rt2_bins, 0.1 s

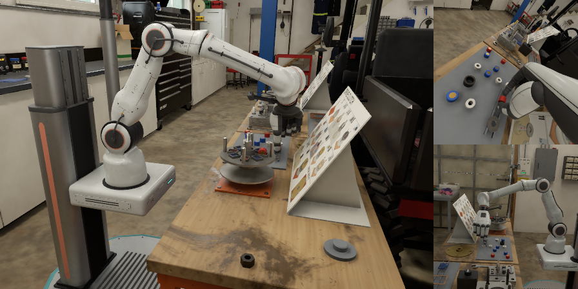R 591 177 30, -1 3 -100, 0 100 3, 11, tips 21 43 177, 22 90 178, 9 61 106, -14 57 94, -30 55 84. Base. Camera 647 -954 419, -23 91 -33, 97 25 1

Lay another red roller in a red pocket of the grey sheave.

0 128 128 128 128 128 128 236 128 130 128 128 128 128 128 128 128 128 128 128 128 128 128 128 128 128
